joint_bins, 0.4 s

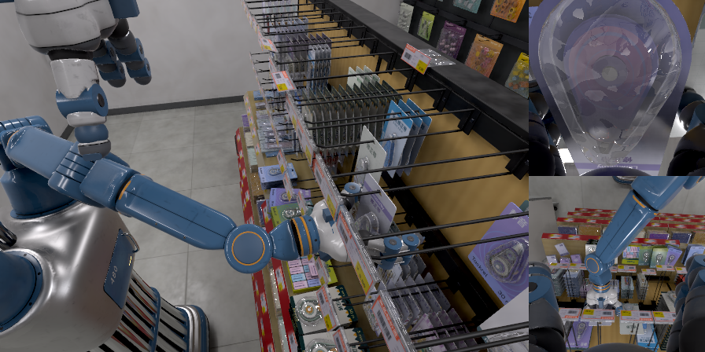R joints -19 18 6 54 -22 115 -73, 415 -168 655, 0 0 -100, 0 100 0, 115, tips 0 -72 116, 15 70 117, -15 70 117. L joints -47 90 -42 33 90 -37 -149, 749 -203 431, 100 5 8, -5 100 -1, 91, tips 0 58 116, 15 -56 117, -15 -56 117. Torso joints 324. Camera 531 -449 783, 9 73 -68, 99 -15 -3

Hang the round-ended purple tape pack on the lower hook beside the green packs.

128 128 128 128 128 128 128 255 128 128 128 128 128 128 128 128 128 134 141 145 92 150 96 87 203 128 128 128 128 128 128 128 128 128 128
